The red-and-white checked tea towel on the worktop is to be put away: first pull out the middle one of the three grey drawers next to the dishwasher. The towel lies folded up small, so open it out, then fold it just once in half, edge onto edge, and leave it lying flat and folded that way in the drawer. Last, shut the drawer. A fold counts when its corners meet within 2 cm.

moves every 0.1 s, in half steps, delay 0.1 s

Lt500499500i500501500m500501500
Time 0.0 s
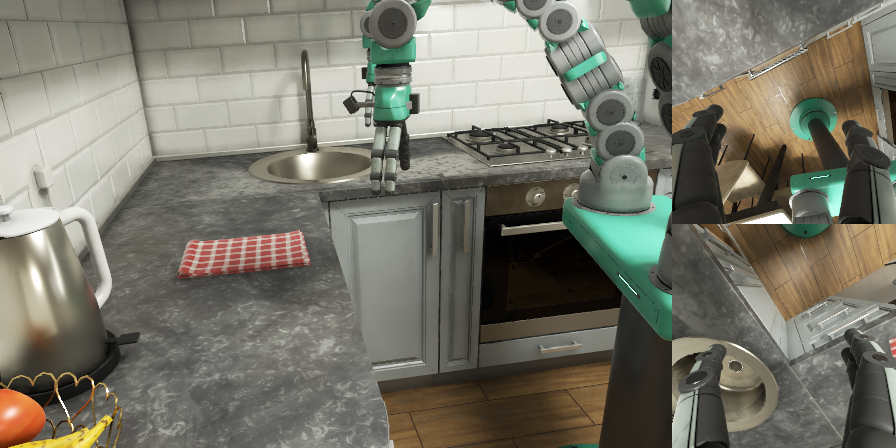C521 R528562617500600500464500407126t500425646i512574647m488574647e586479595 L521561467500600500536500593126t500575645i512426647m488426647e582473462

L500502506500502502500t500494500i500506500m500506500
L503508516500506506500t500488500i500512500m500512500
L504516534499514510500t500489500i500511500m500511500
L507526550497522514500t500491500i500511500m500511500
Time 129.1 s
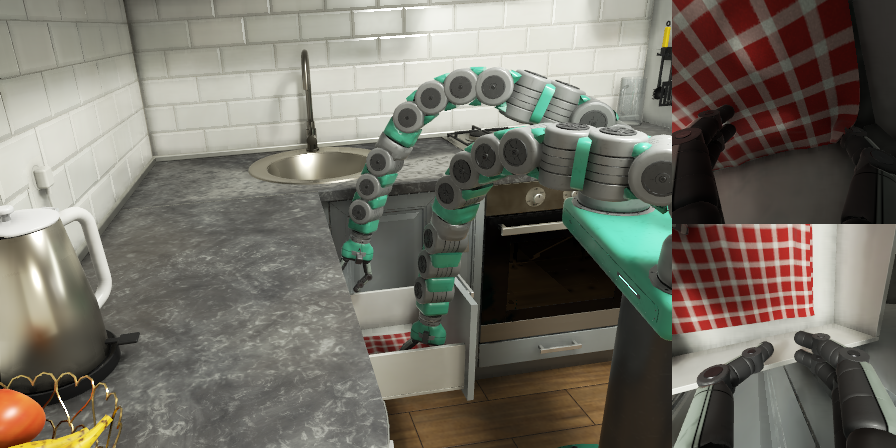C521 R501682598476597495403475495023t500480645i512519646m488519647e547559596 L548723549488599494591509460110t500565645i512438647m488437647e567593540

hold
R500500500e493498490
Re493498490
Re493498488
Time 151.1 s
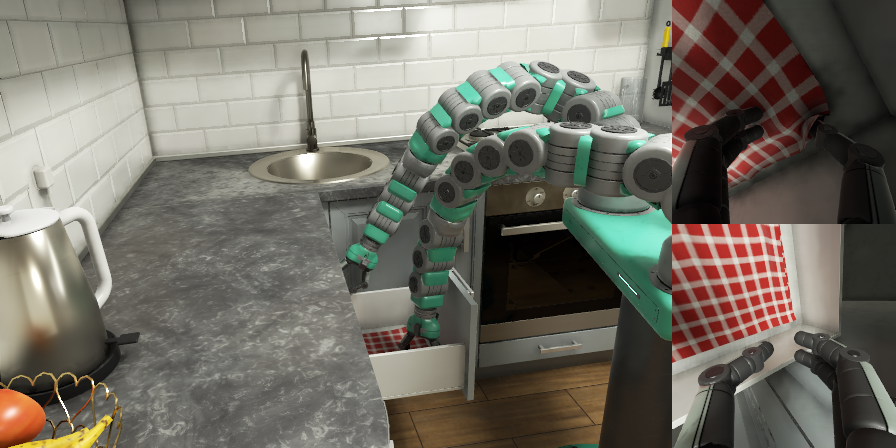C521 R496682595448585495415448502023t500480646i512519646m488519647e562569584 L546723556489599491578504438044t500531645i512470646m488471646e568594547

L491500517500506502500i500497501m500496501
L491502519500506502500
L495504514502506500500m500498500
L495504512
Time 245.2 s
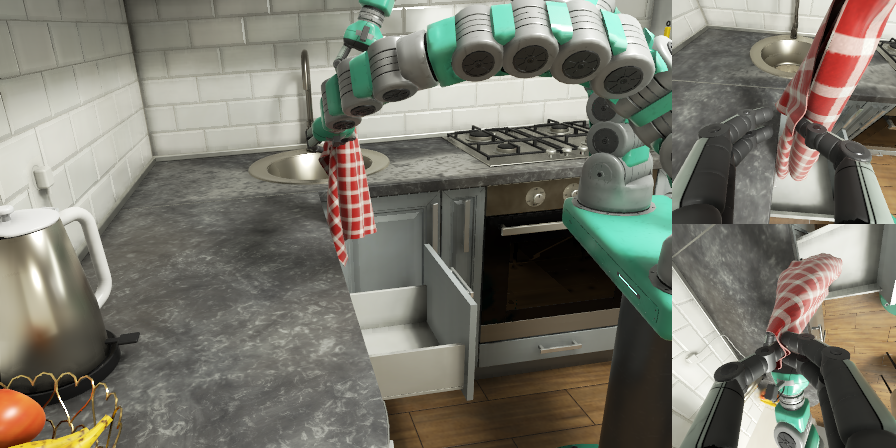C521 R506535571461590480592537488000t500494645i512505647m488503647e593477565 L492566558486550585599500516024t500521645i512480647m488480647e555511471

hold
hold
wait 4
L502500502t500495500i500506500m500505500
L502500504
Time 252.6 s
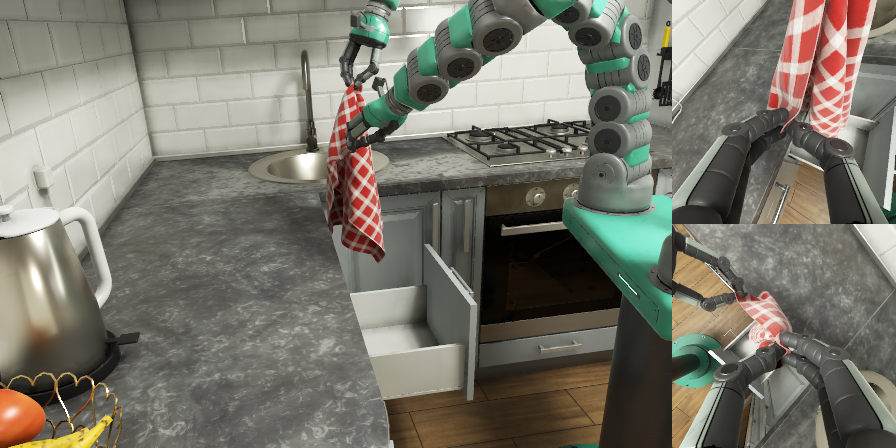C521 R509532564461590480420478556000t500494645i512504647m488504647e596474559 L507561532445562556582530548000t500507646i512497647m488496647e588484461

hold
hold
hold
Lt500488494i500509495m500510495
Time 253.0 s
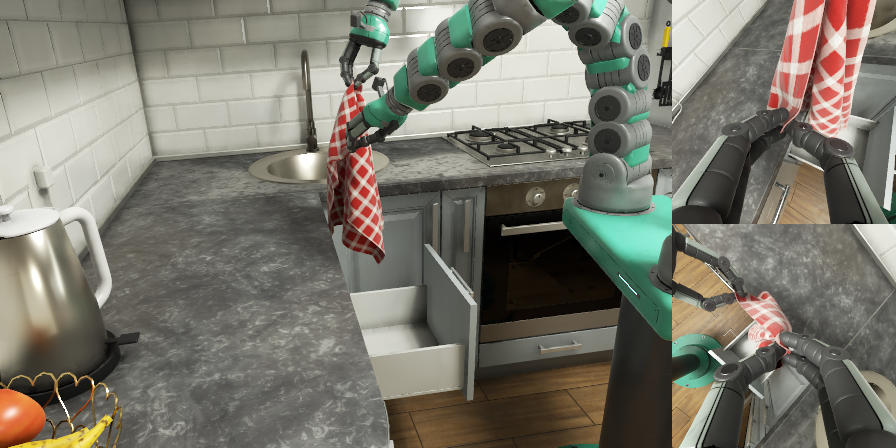C521 R509532564461590480420478556000t500494645i512504647m488504647e596474559 L507561532445562556582530548000t500507646i512497647m488496647e588484461

Lt500499497i500498498m500499498
Lt500512499i500484499m500486499
Lt500518500i500479500m500481500
Lt500517501i500481501m500482501
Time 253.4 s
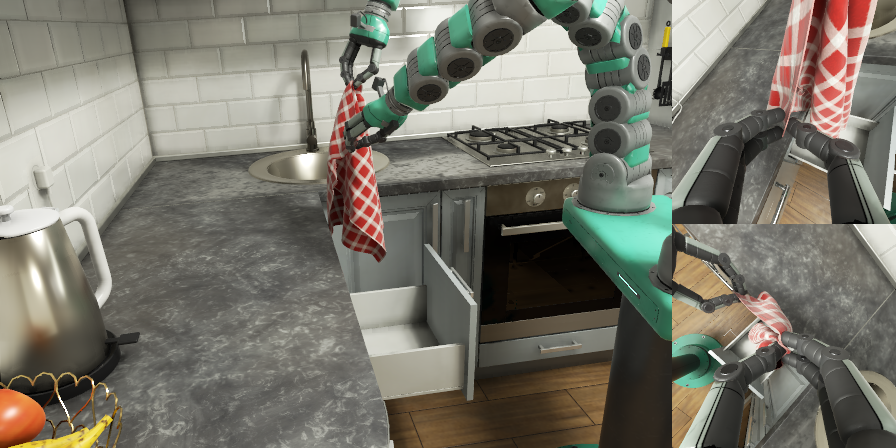C521 R509532564461590480420478556000t500494645i512504647m488504647e596474559 L507561532445562556582530548014t500517645i512485646m488485646e588484461

Lt500509500i500490500m500490500
Li500497500
Lm500499500
hold
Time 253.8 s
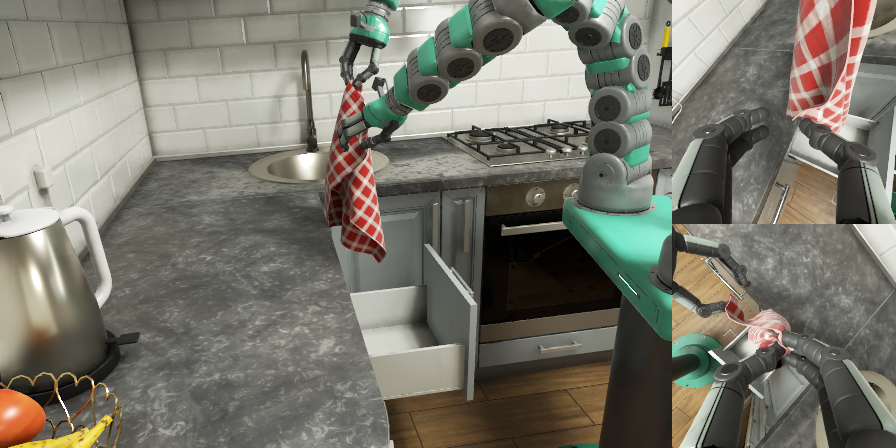C521 R509532564461590480420478556000t500494645i512504647m488504647e596474559 L507561532445562556582530548033t500526645i512476646m488476647e588484461

Lt500499500
R500498500498502500500 L504496496
R498498504496506498500 L509490489
R496498508494514496500 L515486487
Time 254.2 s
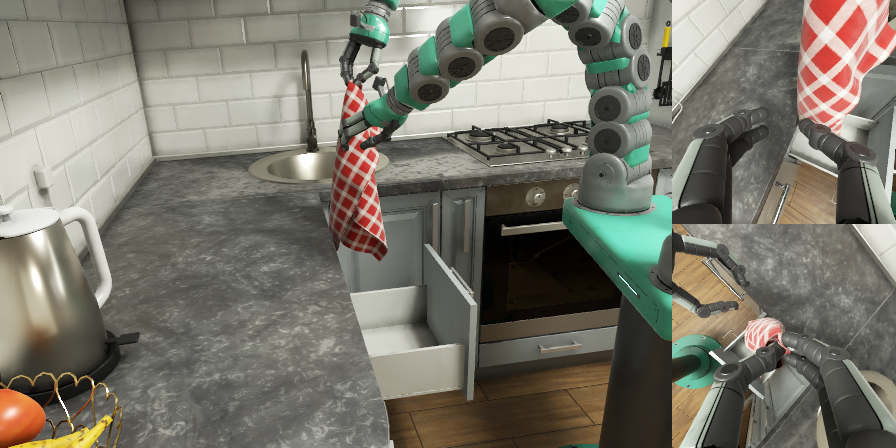C521 R509531564461590479421479558000t500494645i512504647m488504647e596474560 L508560531445562556582530548032t500525645i512476646m488476647e589483460

R495496514492522496500 L523490487502498498500
R493496516488528495500 L530508494506496494500
R493496518486532493500 L533540510508494492500
R493496520486534493500 L536572528509492489500
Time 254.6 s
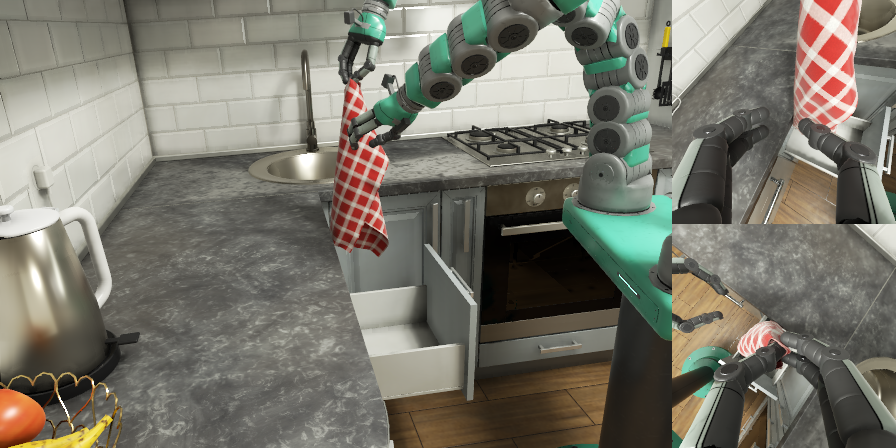C521 R508530567461590480433488574000t500494645i512504647m488503647e595474563 L514562530445561557582525552032t500525645i512476646m488476647e592484457

R493496520486534493500 L536592540511490485500
R493496520486534493500 L534596542513488485500
R493494520486534493500 L533596544511488487500
R493492520486532495500 L527594545509490489500
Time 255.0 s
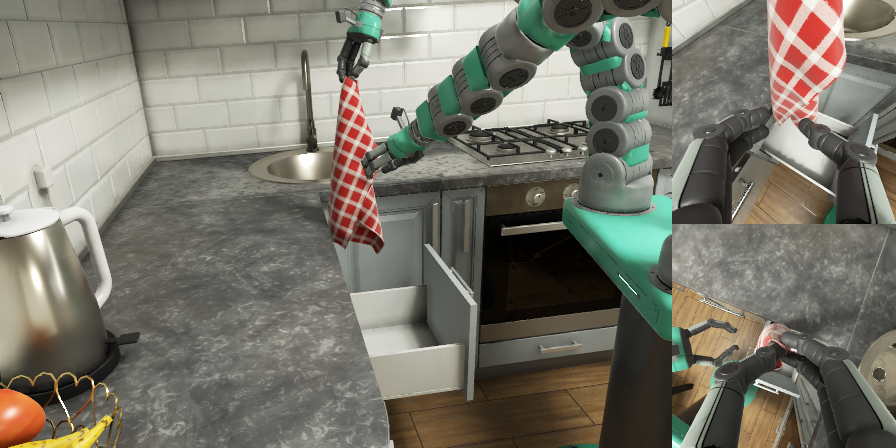C521 R506530571461590480451499587000t500494645i512504647m488503647e594474567 L521580538447561558580513559032t500525645i512476646m488476647e586494458

R491492521486532495500e493508524 L519592543507492490500
R493494516488528495500 L514590541508492492500
R495498512490522495500 L514584539508490492500
R496500508494514496500 L512576533506492492500
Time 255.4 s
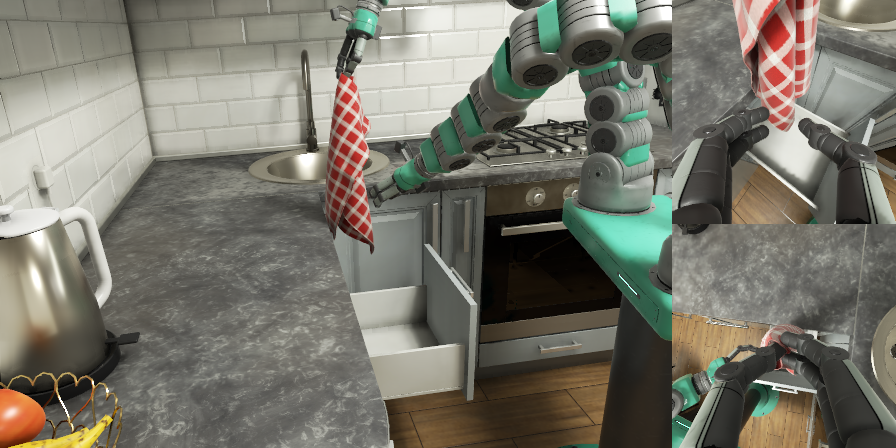C521 R505528575461590480473510596000t500494645i512505647m488503647e592475573 L525602548447562559576503565032t500525645i512476646m488476647e573519461

L507552524504494496500
L505530514e491526517
R500498498498500500500 L502514506
hold
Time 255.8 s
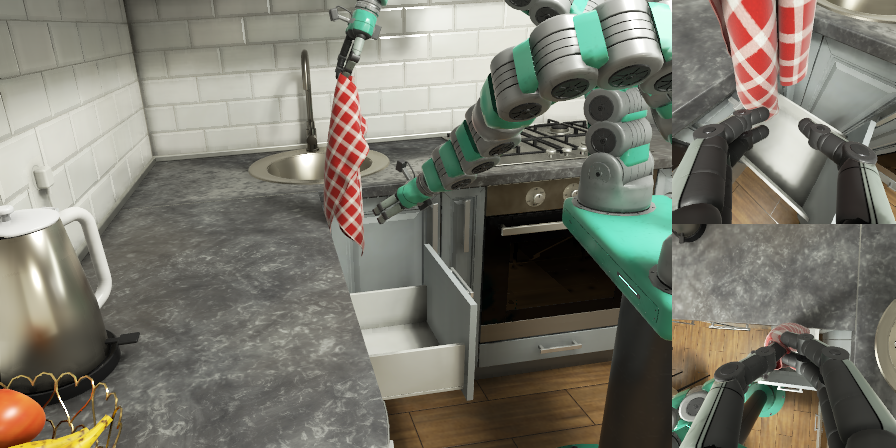C521 R504528576461590480476511596000t500494645i512505647m488503647e592475573 L526610552447562558574500567032t500525645i512476646m488476647e571526464

R500500500500500500500
hold
hold
hold
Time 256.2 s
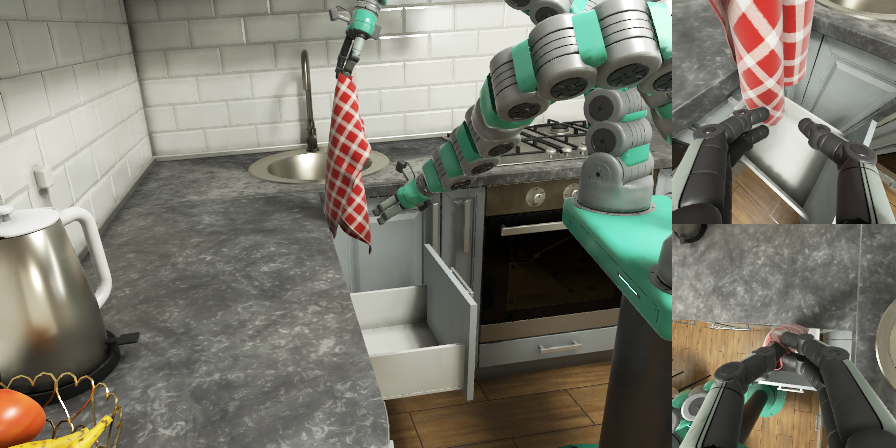C521 R504528576461590480476511596000t500494645i512505647m488503647e592475573 L526610552447562558574500567032t500525645i512476646m488476647e571526464

hold
hold
hold
hold
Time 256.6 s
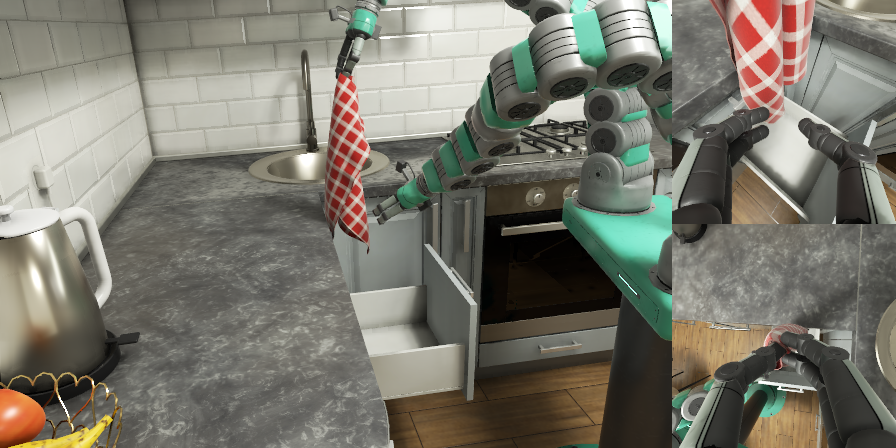C521 R504528576461590480476511596000t500494645i512505647m488503647e592475573 L526610552447562558574500567032t500525645i512476646m488476647e571526464

hold
hold
hold
hold
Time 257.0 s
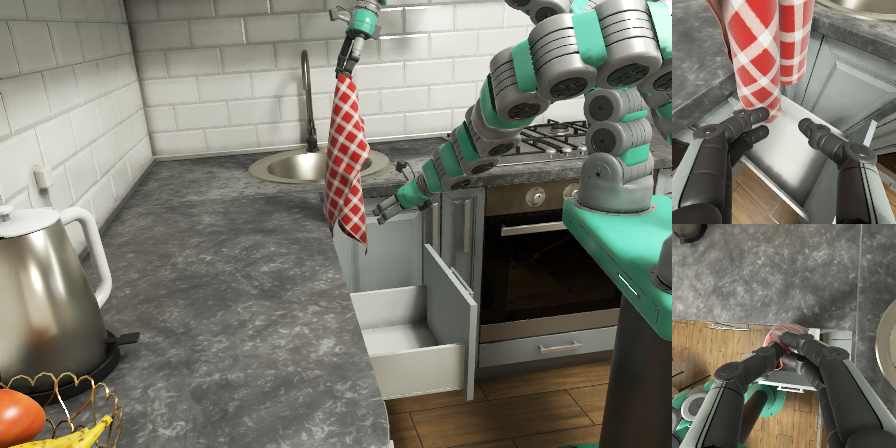C521 R504528576461590480476511596000t500494645i512505647m488503647e592475573 L526610552447562558574500567032t500525645i512476646m488476647e571526464

hold
hold
hold
hold
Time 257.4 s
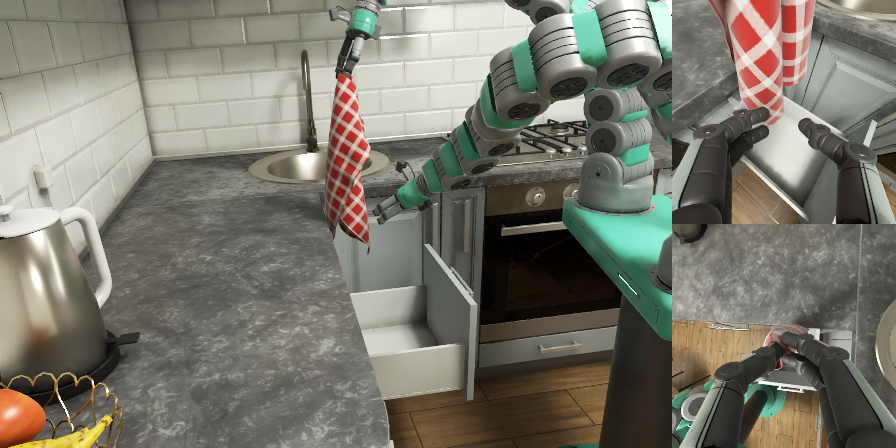C521 R504528576461590480476511596000t500494645i512505647m488503647e592475573 L526610552447562558574500567032t500525645i512476646m488476647e571526464

hold
hold
hold
hold
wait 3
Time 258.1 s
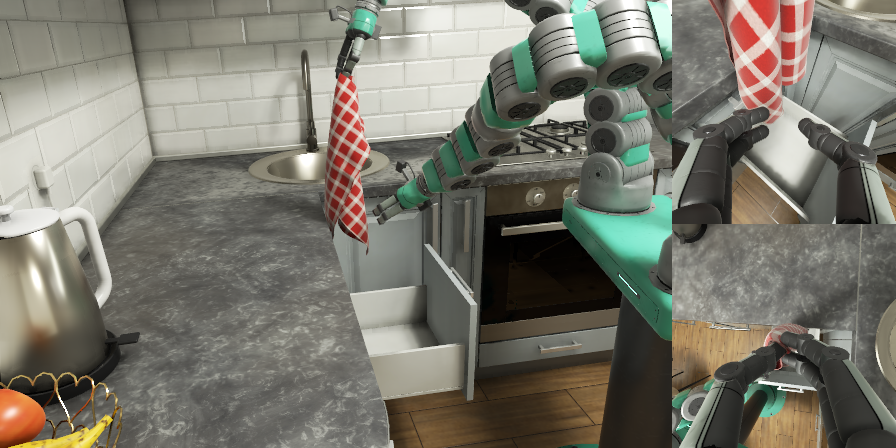C521 R504528576461590480476511596000t500494645i512505647m488503647e592475573 L526610552447562558574500567032t500525645i512476646m488476647e571526464

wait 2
R498488504500500502500 L500498498
R494474508498502506500 L500496494500504500500
R491454515499502512500 L499494488500506500500
R485438519499502516500 L499492484500508500500
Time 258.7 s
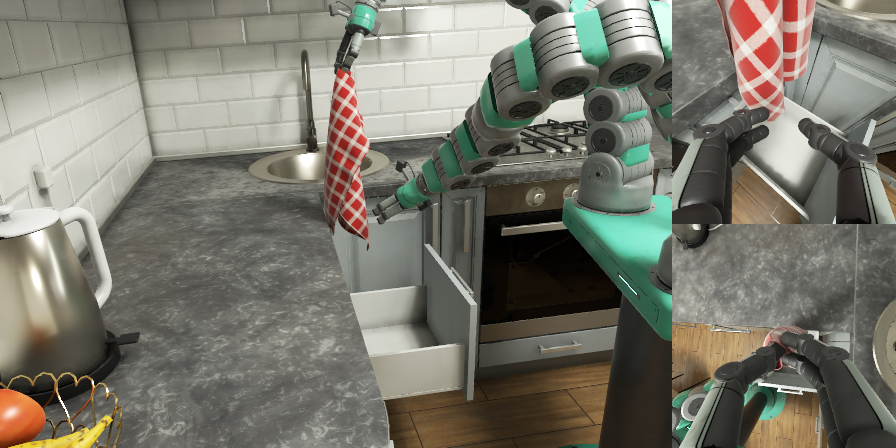C521 R504525577458588480477511597000t500494645i512505647m488503647e592474575 L526609551448562559575500566032t500525645i512476646m488476647e571526463

R475430523497504520500 L499490482500510498500
R465434526497504522500 L497490482500510498500
R455440525497504522500 L497492482500510500500
R445450521499504522500e483516547 L499492484500510500500
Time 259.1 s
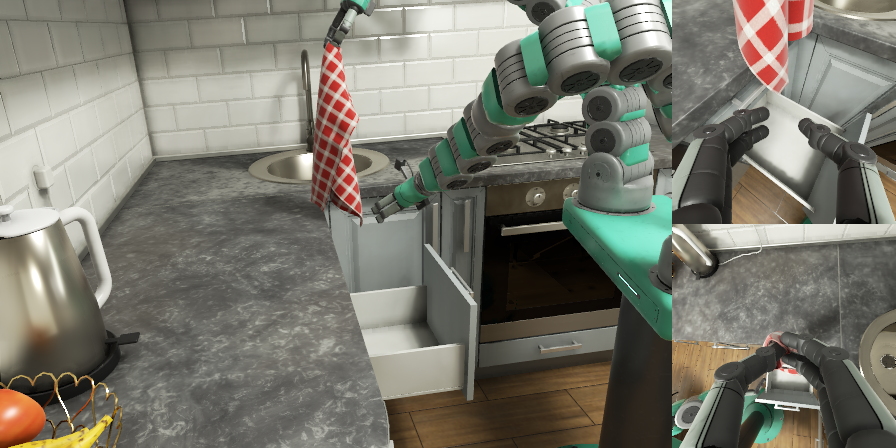C521 R497510582445581479477509597000t500494645i512504647m488503647e594471581 L525607547452562562579500561032t500525645i512476646m488476647e571524458

R437464518499504520500e469530554 L495494488500508500500
R433474512499504518500e458532544 L494496494500506500500
R424490504497502514500e444534531 L494498498500506500500
R426502500499502510500e437536518 L492498500500506500500
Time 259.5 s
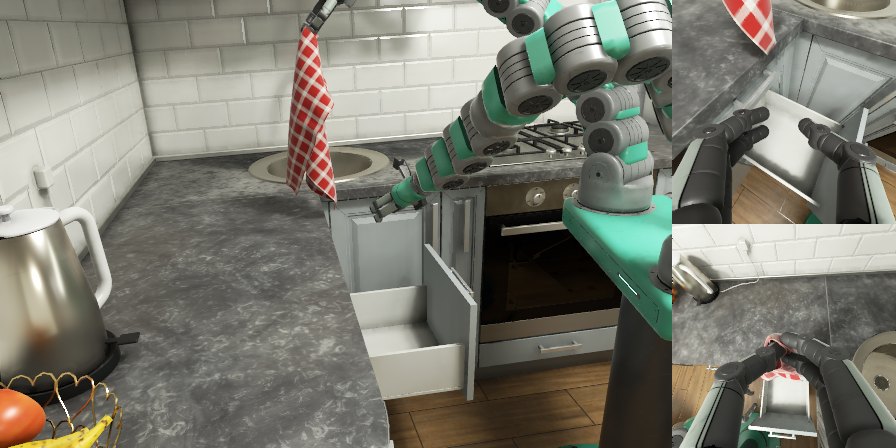C521 R483502585435573481479507598000t500494645i512504647m488503647e588477592 L525606545455562565582500557032t500525645i512476646m488476647e571523454

R440514497e444536509 L490498503
R458522498e462530504 L490498501500504500500
R482528495500500500500e488514497 L490496501500504500500
R504540494500498494500 L490496501500504500500
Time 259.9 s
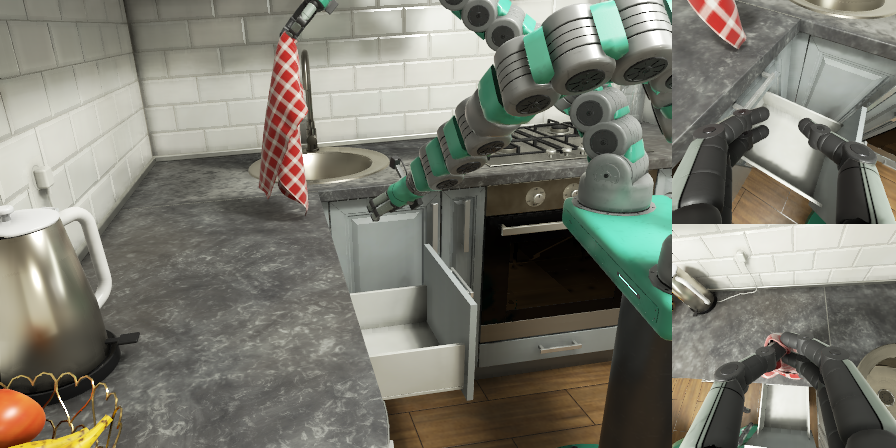C521 R472506585433571480479507598000t500494645i512504647m488503647e576485596 L523605545457562566584500554032t500525645i512476646m488476647e570522453

R522538493502498492500 L492498502500506500500
R531536490501498490500 L492498500500506500500
R541528490499498488500 L492498500500504500500
R549522485499498488500 L492498502500504500500
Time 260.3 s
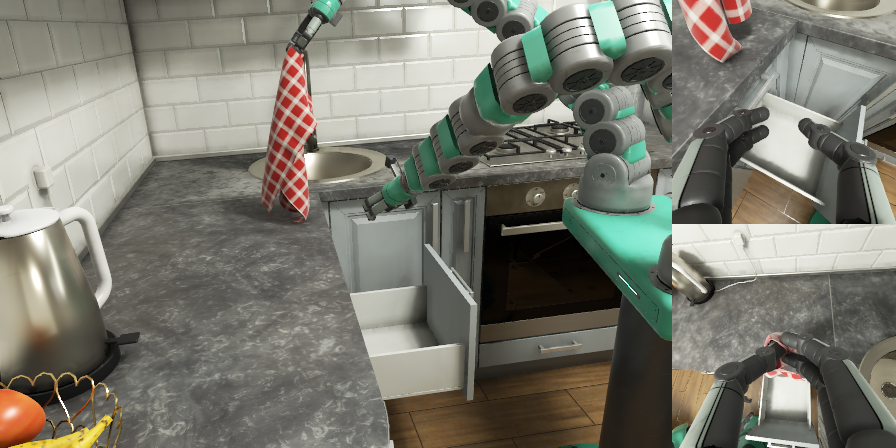C521 R478515583438576479478509597000t500494645i512504647m488503647e581481590 L521605546460562568586500550032t500525645i512476646m488476647e568522453

R553518483499496488500 L492498502500504500500
R555518483499496486500 L492496500500504500500
R555512483501498488500 L490496501500504500500
R553510485501498488500 L490496501500504500500
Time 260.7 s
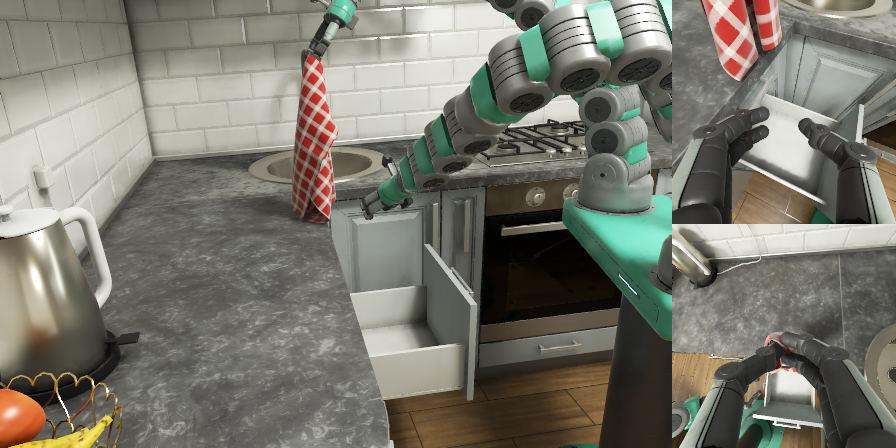C521 R488518580444580478477511597000t500494645i512504647m488503647e587476583 L519604546462562569588500548032t500525645i512476646m488476647e567522454

R551508485501498488500 L492498500502506500500
R547506485501498490500 L494498502
R541506488500498492500 L492498502500504500500
R536504492500498492500 L492496500500504500500
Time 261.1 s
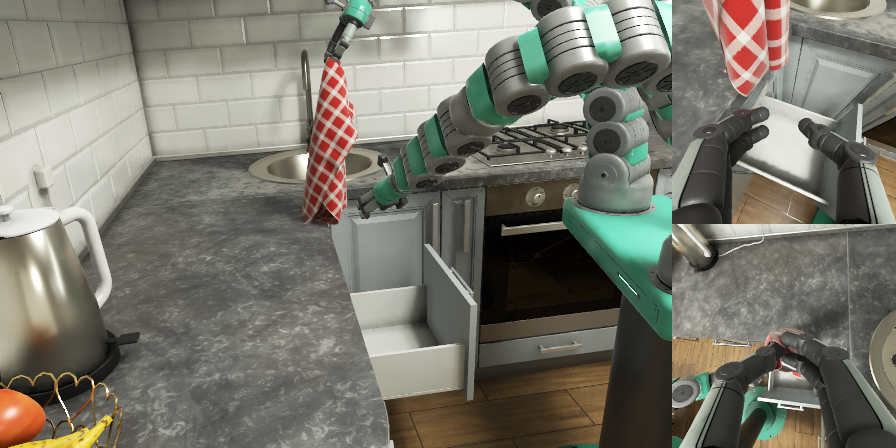C521 R499520577450584478477511597000t500494645i512505647m488503647e593471575 L518604547465562571589500545032t500525645i512476646m488476647e566522453

R524502495 L492498498
R512502497 L496498500500502500500
L498500500
R502500500500500498500
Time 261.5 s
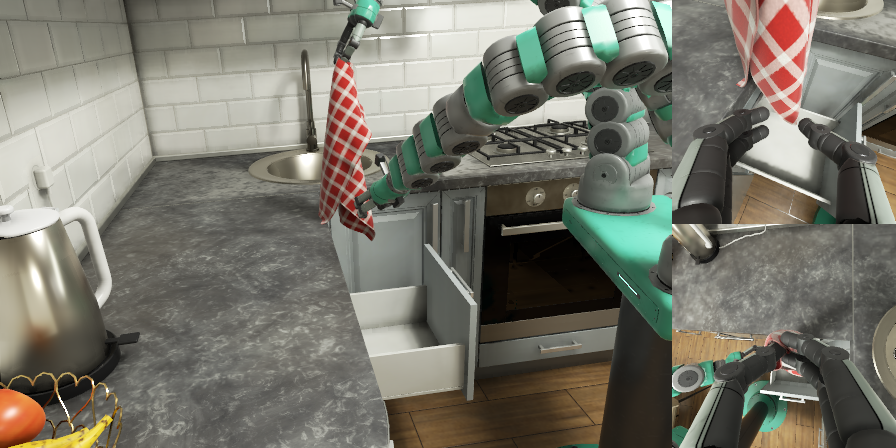C521 R504520576453585478476512596000t500494645i512505647m488503647e597470572 L516604547467562571590500543032t500525645i512476646m488476647e565522454

L500500500
hold
hold
hold
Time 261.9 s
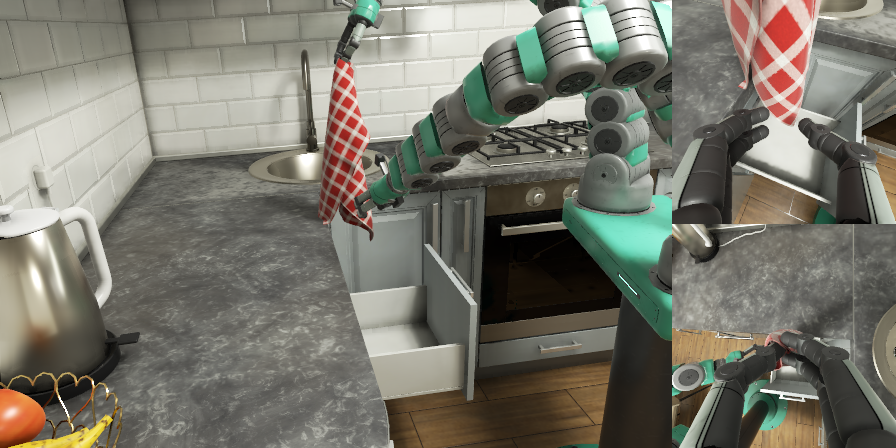C521 R504520576453586478476512596000t500494645i512505647m488503647e596470573 L516604546467562571590500543032t500525645i512476646m488476647e565522454

hold
hold
hold
hold
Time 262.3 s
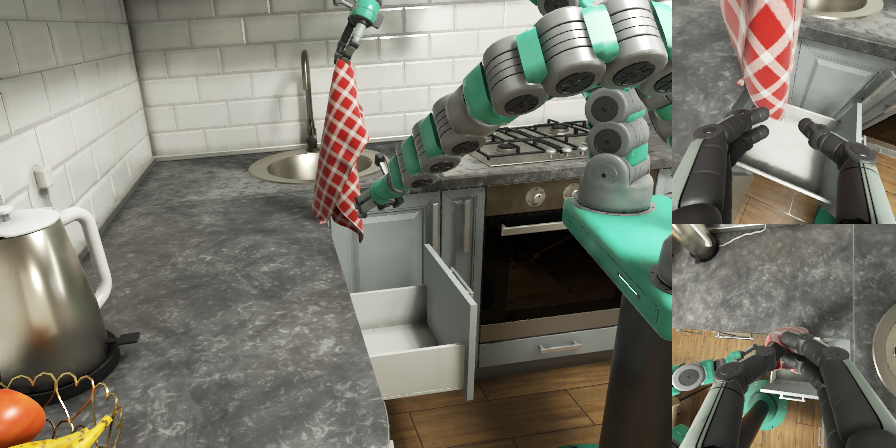C521 R504520576453586478476512596000t500494645i512505647m488503647e596470573 L516604546467562571590500543032t500525645i512476646m488476647e565522454

hold
hold
hold
hold
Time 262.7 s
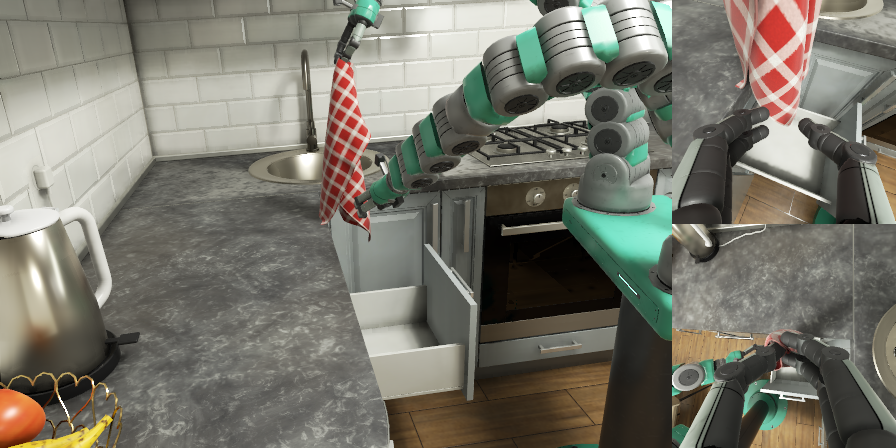C521 R504520576453586478476512596000t500494645i512505647m488503647e596470573 L516604546467562571590500543032t500525645i512476646m488476647e565522454

hold
hold
hold
hold
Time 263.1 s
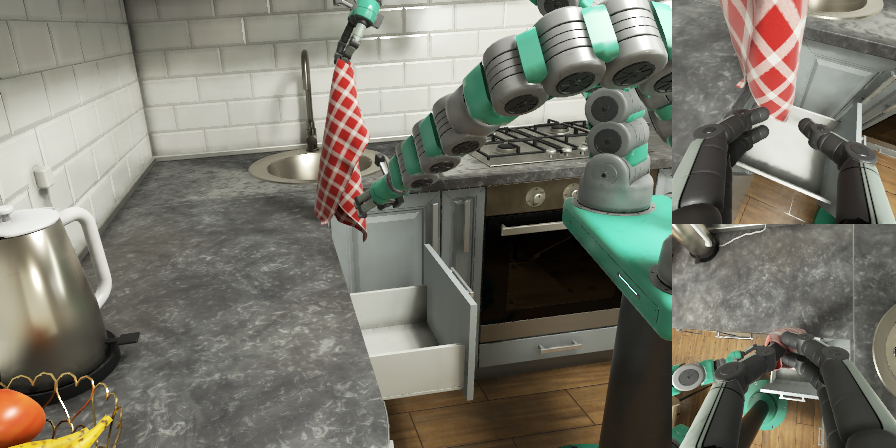C521 R504520576453586478476512596000t500494645i512505647m488503647e596470573 L516604546467562571590500543032t500525645i512476646m488476647e565522454

hold
hold
hold
hold
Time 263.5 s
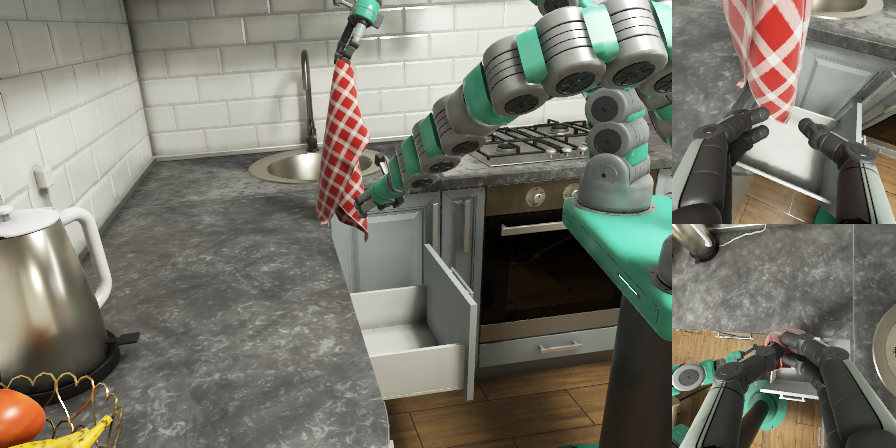C521 R504520576453586478476512596000t500494645i512505647m488503647e596470573 L516604546467562571590500543032t500525645i512476646m488476647e565522454

hold
hold
hold
hold
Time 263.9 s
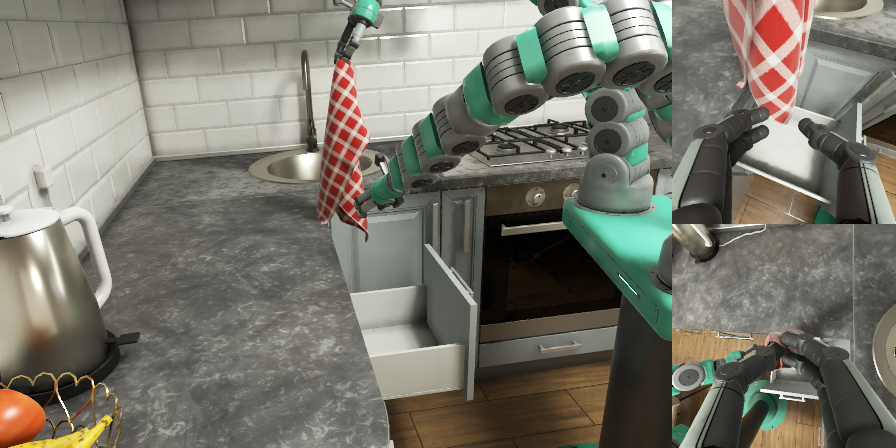C521 R504520576453586478476512596000t500494645i512505647m488503647e596470573 L516604546467562571590500543032t500525645i512476646m488476647e565522454

hold
hold
hold
hold
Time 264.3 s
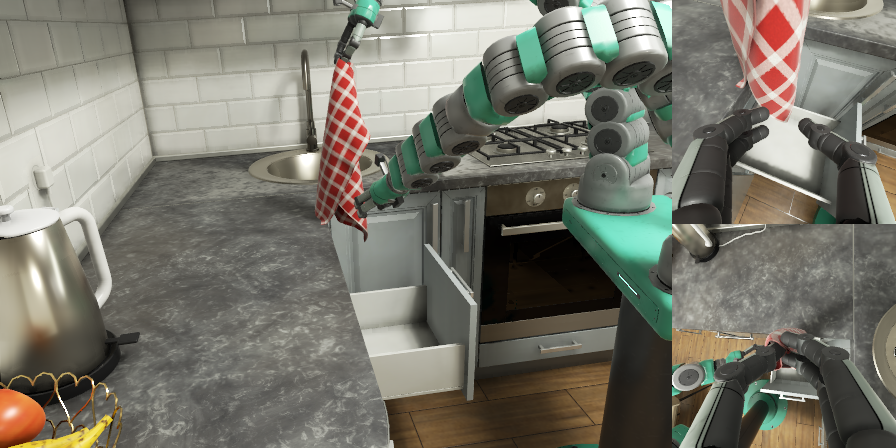C521 R504520576453586478476512596000t500494645i512505647m488503647e596470573 L516604546467562571590500543032t500525645i512476646m488476647e565522454

hold
hold
hold
hold
L504500504500494500500t500505501i500496500m500496500
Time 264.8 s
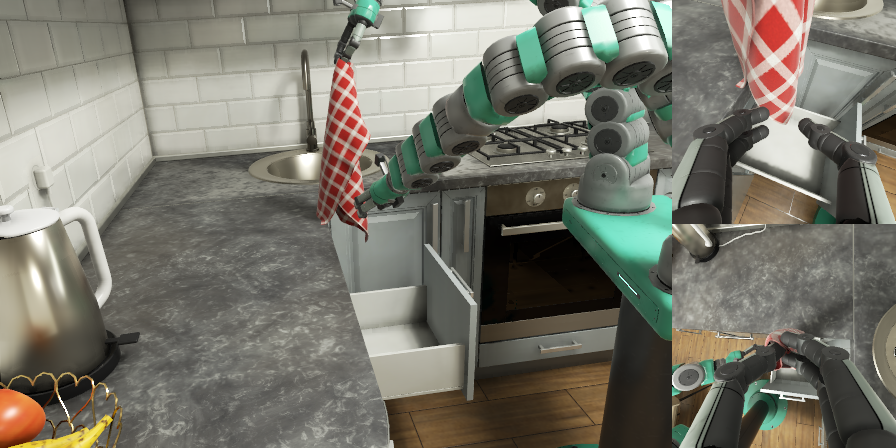C521 R504520576453586478476512596000t500494645i512505647m488503647e596470573 L516604546467562571590500543032t500525645i512476646m488476647e565522454

L510500507500488502500t500510501i500490500m500490500
L517500513502478502500t500515500i500485500m500486500
L525500517502470502500t500513500i500487500m500487500
L529500518502466502500
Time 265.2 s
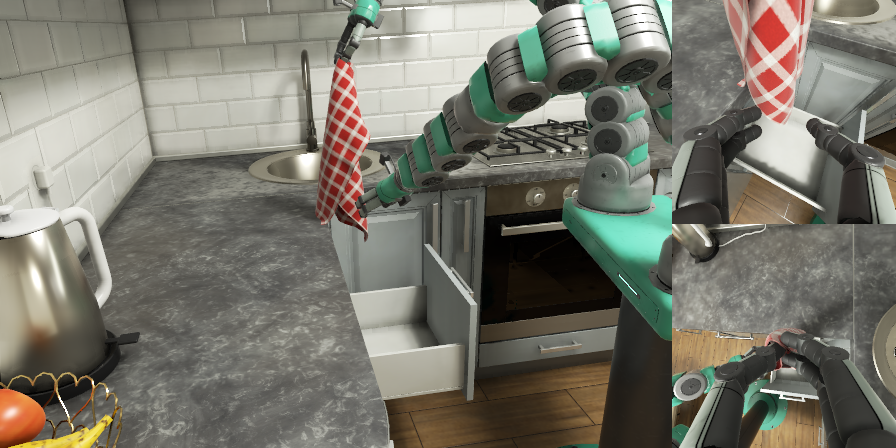C521 R504520576453586478476512596000t500494645i512505647m488503647e596470573 L519603549458561567585500553054t500536646i512465647m488465647e567522455

L529502520502464502500i500496500
L529502524502462502500
L528502526500462502500
L522502531500462502500
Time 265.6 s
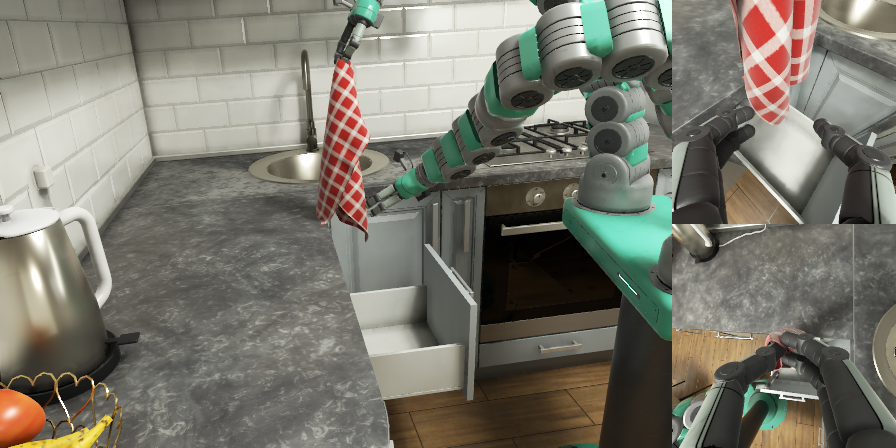C521 R504520576453586478476512596000t500494645i512505647m488503647e596470573 L525604554439559553565500576065t500542646i512459647m488459647e574522468

L512502537500462502500e524500597
L508502542500460502500e529492615
L505502546500460504500e531498618
L505502550500462504500e537500622
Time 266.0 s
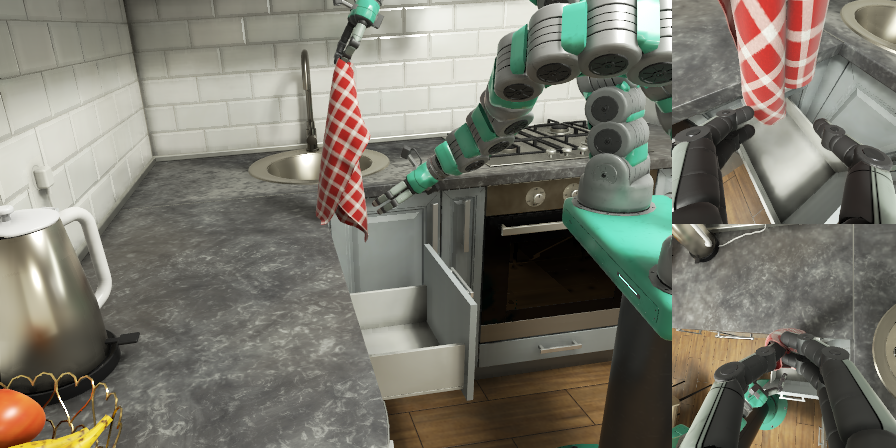C521 R504520576453586478476512596000t500494645i512505647m488503647e596470573 L526604561426558534542500591066t500542646i512459647m488459647e579522490

L503502548500462504500e543498626
L503502548502462504500e545504620
L505500546502466504500
L504500536500474502500
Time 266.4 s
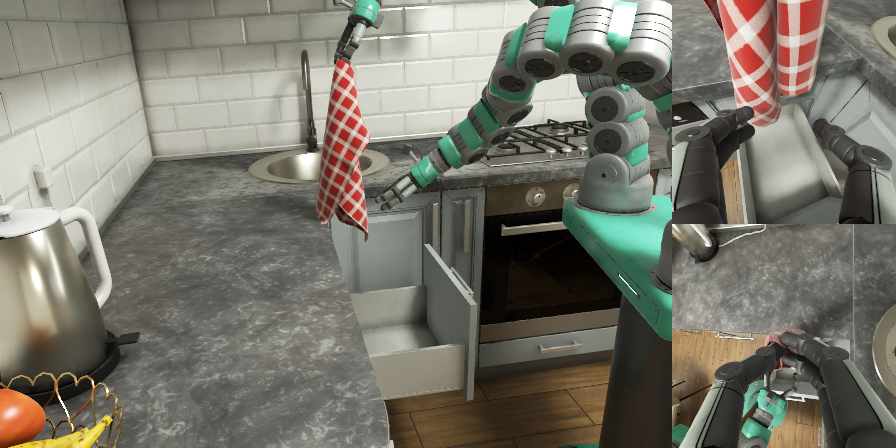C521 R504520576453586478476512596000t500494645i512505647m488503647e596470573 L527605569419557516519500598066t500542646i512459647m488459647e585522509

L501500522500482502500
L503502512500490502500
L500500506
hold
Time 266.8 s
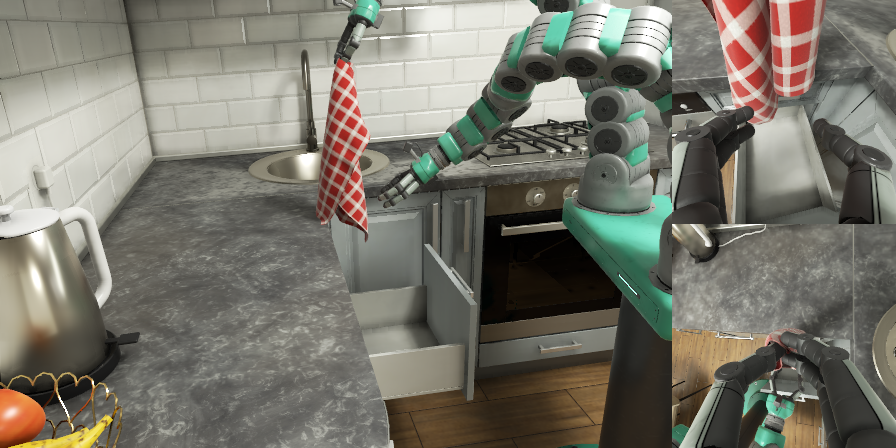C521 R504520576453586478476512596000t500494645i512505647m488503647e596470573 L527604573417556506508500600066t500542646i512459647m488459647e591524521

hold
L494502502500504502500
L488502507502510506500
L481502511503516512500
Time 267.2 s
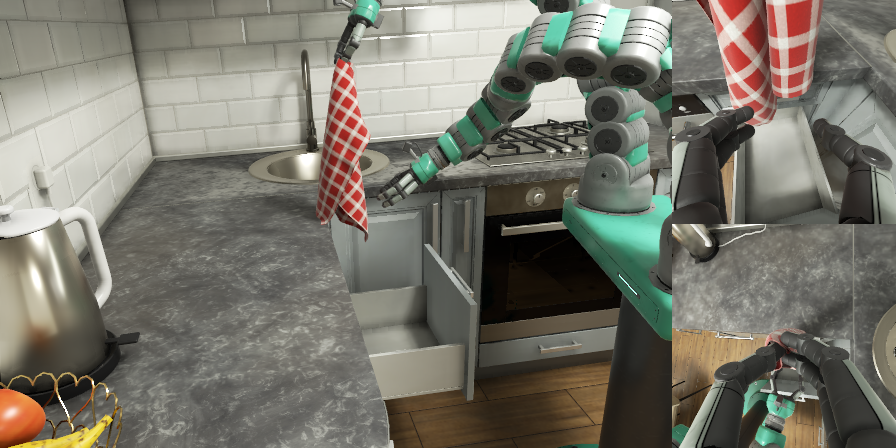C521 R504520576453586478476512596000t500494645i512505647m488503647e596470573 L526604574417554509511500599066t500542646i512459647m488459647e590524521

L471502514503518514500
L465502514503520516500
L467500512503520514500
L470502506503514510500
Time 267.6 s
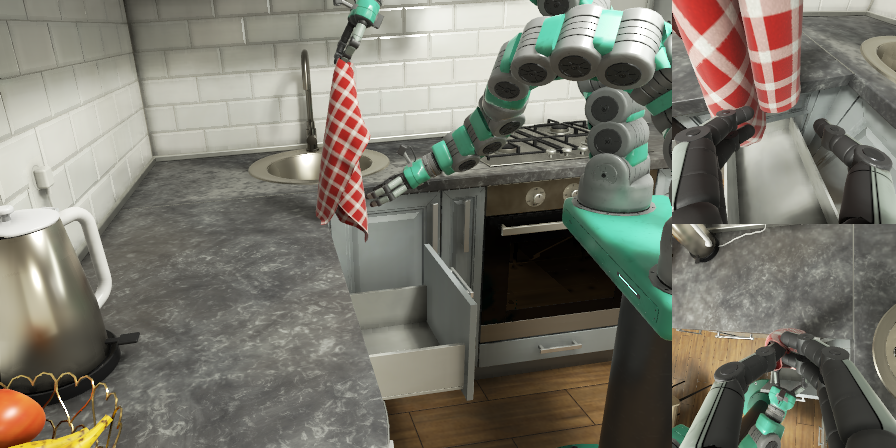C521 R504520576453586478476512596000t500494645i512505647m488503647e596470573 L520605577413546521523500597066t500542646i512459647m488459647e587527519

L472502502502508506500
L476502499
L476502497500502500500
L478502497
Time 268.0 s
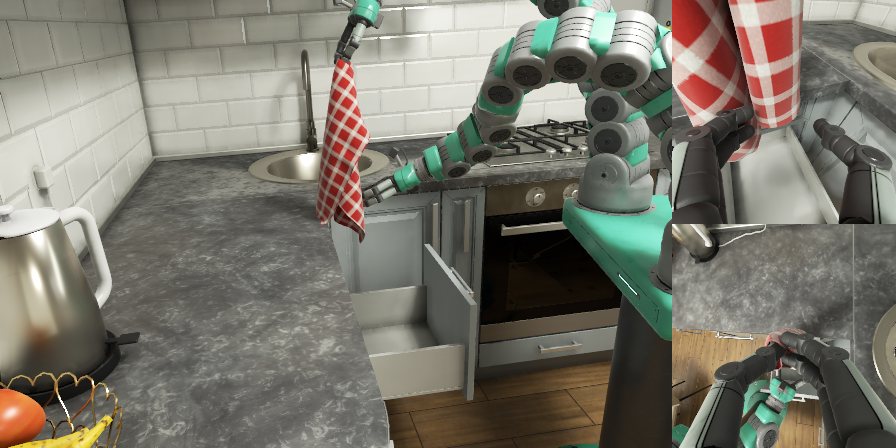C521 R504520576453586478476512596000t500494645i512505647m488503647e596470573 L514605577413542526528500596066t500542646i512459647m488459647e583529517

L478500495
L478500495
L478500495
L480500497
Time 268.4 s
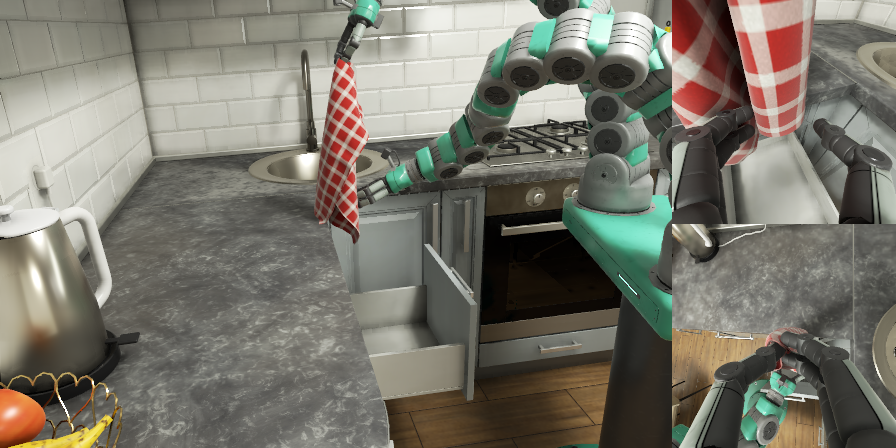C521 R504520576453586478476512596000t500494645i512505647m488503647e596470573 L509605577413543526528500596066t500542646i512459647m488459647e581529517

L482500499
L488500499
L492500498
hold
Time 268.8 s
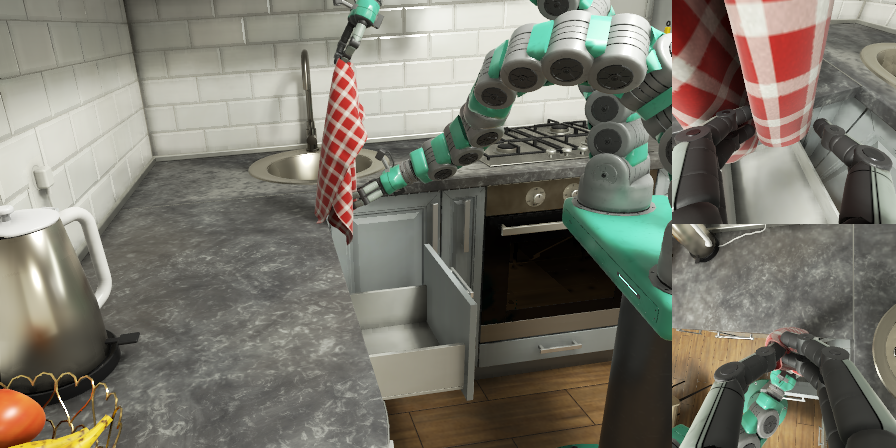C521 R504520576453586478476512596000t500494645i512505647m488503647e596470573 L506605576413543526529500596066t500542646i512459647m488459647e579530516

L498498500
hold
hold
hold
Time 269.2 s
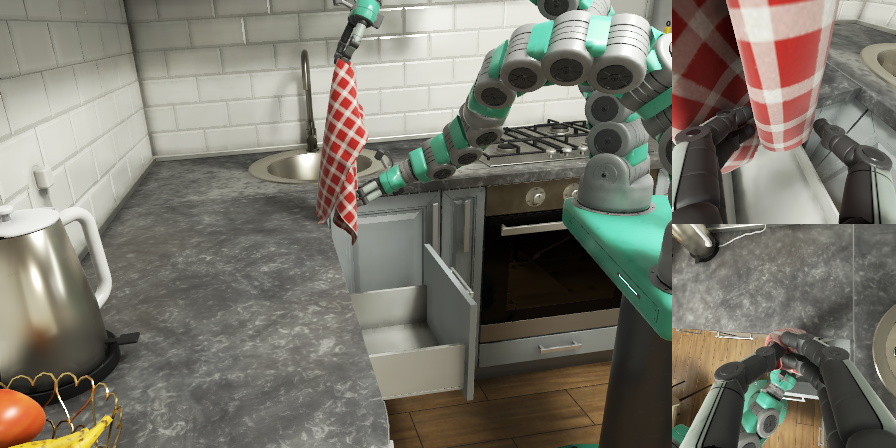C521 R504520576453586478476512596000t500494645i512505647m488503647e596470573 L506605576413542526529500596066t500542646i512459647m488459647e579530516

hold
hold
hold
hold
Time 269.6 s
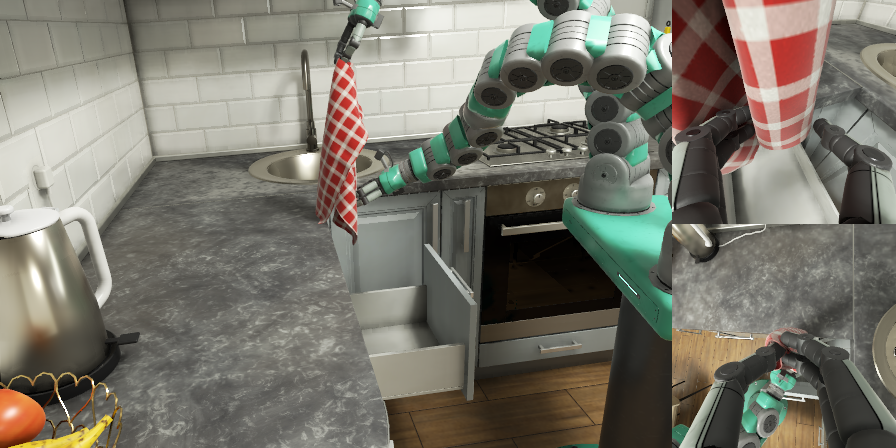C521 R504520576453586478476512596000t500494645i512505647m488503647e596470573 L506605576413542526529500596066t500542646i512459647m488459647e579530516

hold
hold
hold
hold
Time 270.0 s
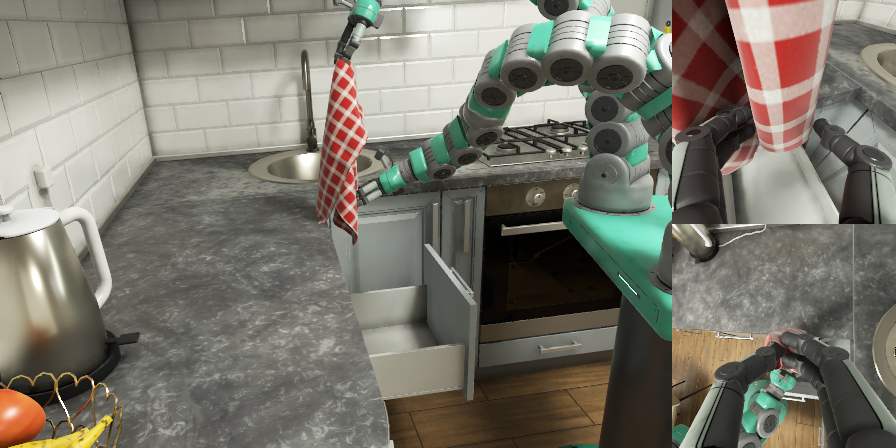C521 R504520576453586478476512596000t500494645i512505647m488503647e596470573 L506605576413542526529500596066t500542646i512459647m488459647e579530516

hold
hold
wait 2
L494500498t500498500i500502500m500502500
L490500497t500493500i500507500m500507500
